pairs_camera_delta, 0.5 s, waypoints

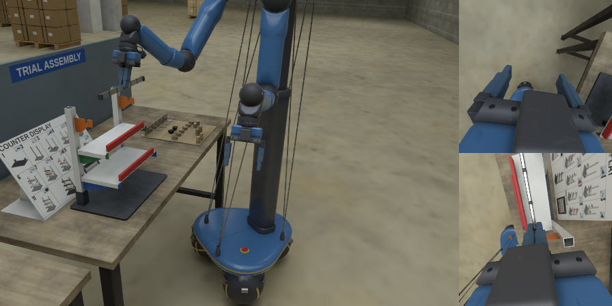R -405 -263 1408, -14 98 10, -96 -16 23, 6. L 42 36 1175, -12 99 9, -98 -14 12, 94. Base. Camera 1537, 4 -90 -42

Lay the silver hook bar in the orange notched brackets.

R: position x=+13 y=+8 z=-1 rotation rx=-0.2 ry=-0.1 rz=-0.2 grip=-5 | L: position x=+0 y=-1 z=+0 | base forward=+0 left=+0 turn_left=+0.0
